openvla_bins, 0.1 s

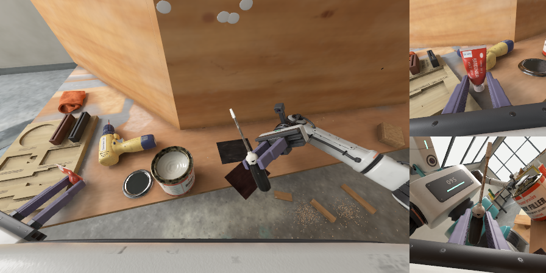R 122 64 331, -73 39 -56, -53 21 82, 32. L -408 144 424, 30 -56 77, 95 24 -20, 40. Base. Head 0 51. Camera 1365, 0 -62 -78

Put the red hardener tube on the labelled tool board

128 128 128 128 128 128 1 128 128 128 128 128 128 71 128 128 128 128 128
